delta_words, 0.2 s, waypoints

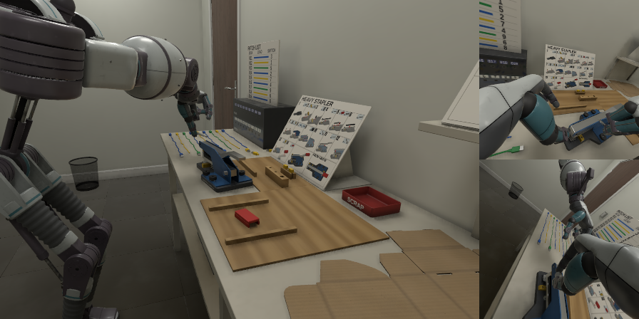R -163 216 1051, 18 97 15, -11 -14 98, 1, tips 22 43 153, 24 74 155, 9 55 79. L -164 193 1214, 21 71 -67, -95 0 -30, 34, tips 21 -20 153, 21 -95 154, 9 -55 93. Camera 385, 0 30 96, 100 0 0

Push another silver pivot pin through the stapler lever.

R left 20 down 12 away 12 tipaway 2 ccw 6 tipright 5 close 1t501508498i501492498m500500501 L open 1t500500500i499500500m500500500
